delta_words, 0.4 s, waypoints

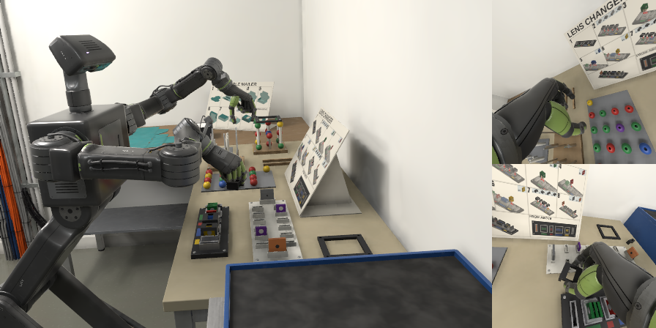R -62 450 1306, 16 93 34, 91 0 -42, 21, tips 15 22 124, 15 70 125, 6 45 63, -10 42 56, -22 42 51. L -29 320 1631, 0 100 -1, -95 0 -33, 37, tips 15 -11 124, 15 -82 125, 7 -44 74, -10 -40 66, -22 -39 59. Base. Camera 558, -2 29 96, 100 6 0

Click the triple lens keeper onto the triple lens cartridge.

R left 63 down 9 away 65 ccw 1 close 15t502522494i504479494m500500500r500500500l500500500 L right 0 open 1t500500500m500500500r500500499l500500499 B500500500
